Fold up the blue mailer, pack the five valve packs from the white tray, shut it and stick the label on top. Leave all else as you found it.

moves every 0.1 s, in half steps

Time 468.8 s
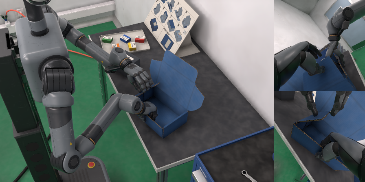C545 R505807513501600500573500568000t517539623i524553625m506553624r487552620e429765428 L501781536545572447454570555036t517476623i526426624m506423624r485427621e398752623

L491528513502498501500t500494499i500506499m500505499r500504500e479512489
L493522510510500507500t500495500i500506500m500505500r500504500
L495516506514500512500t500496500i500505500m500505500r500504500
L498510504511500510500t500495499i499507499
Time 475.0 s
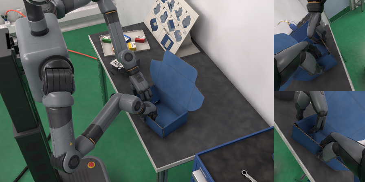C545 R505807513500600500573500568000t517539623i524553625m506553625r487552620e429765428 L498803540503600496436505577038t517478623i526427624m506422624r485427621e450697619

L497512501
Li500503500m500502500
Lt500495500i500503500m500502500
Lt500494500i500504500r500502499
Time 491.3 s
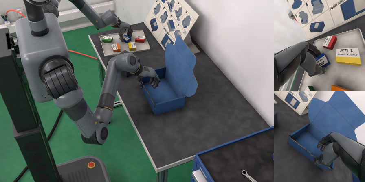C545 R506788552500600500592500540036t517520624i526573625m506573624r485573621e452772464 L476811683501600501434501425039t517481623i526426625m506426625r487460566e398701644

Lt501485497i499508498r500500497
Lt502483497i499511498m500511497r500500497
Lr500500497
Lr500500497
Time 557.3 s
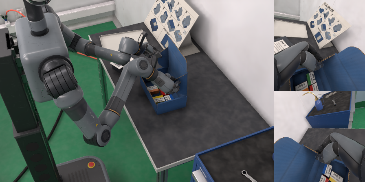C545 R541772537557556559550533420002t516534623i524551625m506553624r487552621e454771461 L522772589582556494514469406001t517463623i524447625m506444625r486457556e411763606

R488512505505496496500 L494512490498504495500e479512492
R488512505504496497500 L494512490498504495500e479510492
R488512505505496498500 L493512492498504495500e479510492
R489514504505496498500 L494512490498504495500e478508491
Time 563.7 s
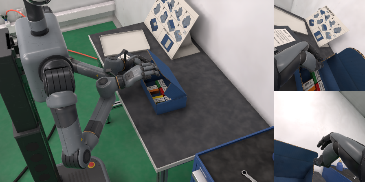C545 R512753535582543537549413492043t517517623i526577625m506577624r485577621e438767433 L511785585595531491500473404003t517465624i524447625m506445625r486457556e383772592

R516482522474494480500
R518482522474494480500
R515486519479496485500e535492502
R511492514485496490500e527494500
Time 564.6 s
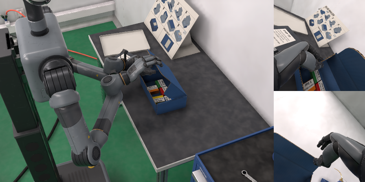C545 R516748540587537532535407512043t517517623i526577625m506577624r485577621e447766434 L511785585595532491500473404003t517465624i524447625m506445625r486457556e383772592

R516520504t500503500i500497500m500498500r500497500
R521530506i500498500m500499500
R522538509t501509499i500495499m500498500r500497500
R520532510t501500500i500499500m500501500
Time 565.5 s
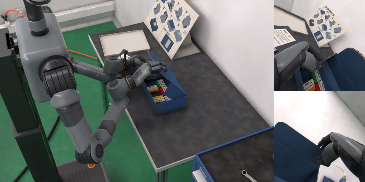C545 R521757542587537532535407512033t517523623i526572625m506574624r485573621e450766437 L511785585594532491500473404003t517465624i524447625m506445625r486457556e383772592

R503502499t500503500i500495500m500496500r500495500
Rt500504500m500495500r500495500
Rt500505500i499494500m500494500r500495500
Ri499495500m500495500r500495500
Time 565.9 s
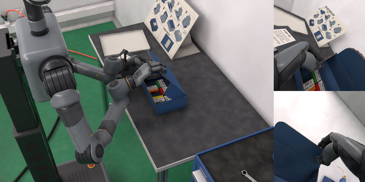C545 R522758542587537532535407512025t517526623i525566625m506569625r486568621e450766437 L511785585594532491500473404003t517465624i524447625m506445625r486457556e383772592

Rt500503500i499494500m500495500r500495500
Rt500504500i499494500m500495500r500495500
Rt500504500i499494500m500495500r500495500
Rt500504500i499494500m500495500r500495500
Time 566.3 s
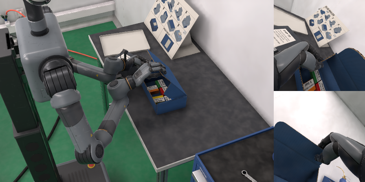C545 R522758542587537532535407512013t517531624i525559625m506562625r486561621e450766437 L511785585594532491500473404003t517465624i524447625m506445625r486457556e383772592

Rt500504500i499494500m500495500r500495500
Rt500504500i499494500m500495500r500495500
Rt500504500i500499499m500495500r500495500
Rt499500500m500494500r500495500
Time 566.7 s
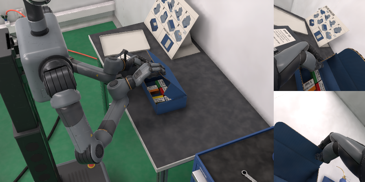C545 R522757542587537532535407512006t517533624i524555626m506556625r487555621e450766436 L511785585594532491500473404003t516465624i524447625m506445625r486457556e383772592

Rt500502500i500497499m500499500r500495500
Rt501509497i499492498m500499498r500497499
Rt502517494i499487496m500498497r500496498
Rt502523491i499485494m500496497r500495498
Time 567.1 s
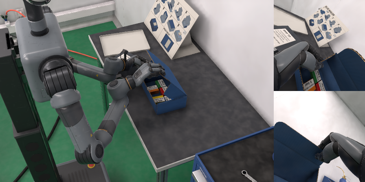C545 R521758542587537532535407512002t517534624i524552625m506553623r487552621e450766436 L511785585594532491500473404003t516465624i524447625m506445625r486457556e383772592

Ri499487495m500497499r500497499
Ri499489496
Rt503521492r500497499 Lt502491497i500503499
L500504500t501496499i500501500m500504499
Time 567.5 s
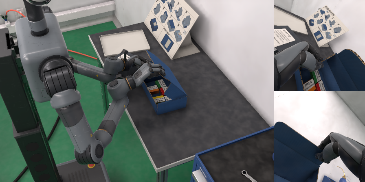C545 R522758542587538532536407512000t516535623i524551625m506552623r487552621e450766436 L511785585594532491500473404003t516465624i524447625m506445625r486457556e383772592

Ri499488495 L499502502t499500500i500499500m500499500e490502488
L499500502t500501500e489502486
L500500500t500502500i500498500m500498500
L500502500t500502500i500498500m500498500
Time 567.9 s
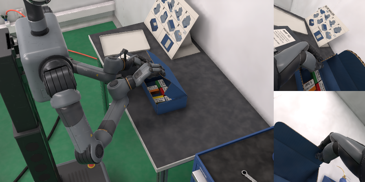C545 R522758542587538532536407512000t516535623i524551625m506552623r487552621e450766436 L511785586594532490499473404006t516467624i524445625m506443625r486457556e382772591

Lt500503500i500496500m500497500
Lt500507499i501489499m500491499r500502504
L492494498502502501500t500503499i501494499m500495499r500501505
L475484492503508504500t500506500i501491500m500491500r500501505e468500488
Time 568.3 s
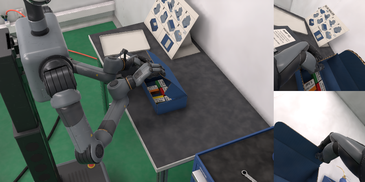C545 R522758542587538532536407512000t517535623i524551625m506552623r487552621e450766436 L510785585594532490499473404019t516472623i525437624m506436624r487459560e381772591

L460474491506516505500t500502500i500497500m500497500r500501505e446498479
L454464490510524507500t500506500i501493500m500494500r500501505e438490489
L462466496513528509500t500503500i500496500m500498500r500501504e449480521
L481476506516530508500t500502500i500497500
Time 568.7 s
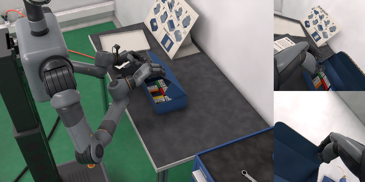C545 R522758542587538532536407512000t517535623i524550625m506552623r487552621e450766437 L501778583590538477485479403029t516476624i526431625m506430624r487460566e370770590

L495484515519532507500t500499500i500501500m500501500
L499486520519532507500
L498486521519532507500t501498500i500501500
L497486523517532506500t501494499i500502500m500502500r500500499e497450581
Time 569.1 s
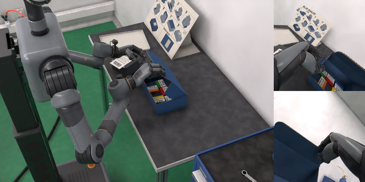C545 R522758542587538532536407512000t517535623i524551625m506552623r487552621e450766436 L500775587580548463463491408028t516475624i525432625m506431624r487460566e368762605

L497488523517532506500t500499500i500499500m500500501r500500501e499442582
L499490524519532507500t500496500i500502500m500502500r500500499e503436578
L501490525519532507500t500501500r500500501e508430573
L502490523519530507500t500499500i500501500m500502499e510426568
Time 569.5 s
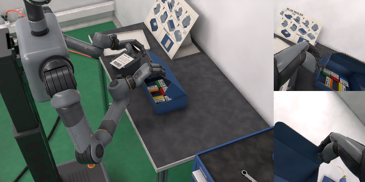C545 R522758542587538532536407512000t517535623i524551625m506552623r487552621e450766436 L500773591567557452442501419023t517472623i525433625m506433625r487460566e368749622

L503490521519530507500t500495499i500503499m500504499r500500498e515422564
L502492519517532506500t500501500i500499500m500500501r500500501e519418559
L503494517517532506500t500497500i500502500m500501500r500500499
L504494513519532507500t500501501i500500501r500500501
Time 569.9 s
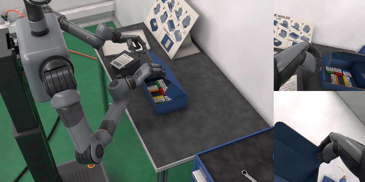C545 R522758542587538532536407512000t517535623i524551625m506552623r487552621e450766436 L500772595552567447424507435020t517471623i525434624m506435625r487460566e372732634

L508492511519532507500t500501500i500499500
L512494508519530507500t500497499i500501499m500503499
L515494505519530507500t500499500i500502500m500501500
L520494505519532507500i500501500m500499500
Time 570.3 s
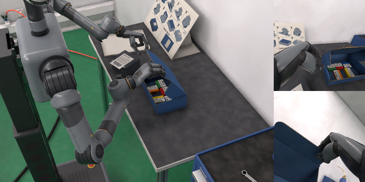C545 R522758542587538532536407512000t517535623i524551625m506552623r487552621e450766437 L502771597535577447411511456017t517469623i525435624m506437624r487460566e381716641

L523494507520532505500t500497499i500501500m500501500r500500499
L527496509520530505500t500498500i500503500m500503500r500500501
Rm500497498 L529496510519530507500t500497500i500504500
L531492509519530507500t500499501m500503501r500500501
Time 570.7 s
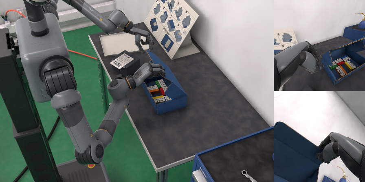C545 R522758542587538532536407512000t517535623i524551625m506552623r487552621e450766437 L507771599519585451403511480013t517467623i525438624m506439624r487460567e393703644

L535492511521530506500t500499500i500501500m500501500r500500499
L535494511521530506500m500501500r500500499
L535496511521530506500t500499500e566460489
L535494506521532506500t500495499i500502500m500502500r500500499e563470487
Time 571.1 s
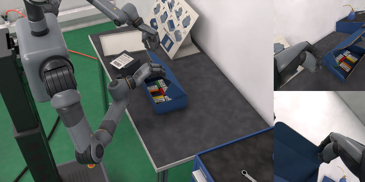C545 R522758542587538532536407512000t517535623i524550625m506552623r487552621e450766437 L514770602506592462400508503010t517466623i525439624m506440624r487460566e407692642

L533496506520532505500t500498500i500503500r500500501
L529498506520532505500t500498500i500501500m500501500r500500501
L531498505517534502500t500501501i500501500m500501500
L535502498512534499500t500499500
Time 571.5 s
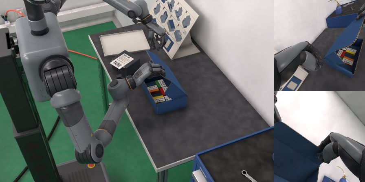C545 R522758542587538532536407512000t517535623i524551625m506552623r487552621e450765437 L521770603495597475404502528006t517464623i525441624m506442624r487460567e418692640

L539506489511536496500t500495498i500503499m500503499r500500498
L546506481510536494500t500499500i500499500m500499500r500500499
L548508471510536494500t500502501i500500501m500500501r500500501
L548512459509534496500i500500501m500499501r500500501
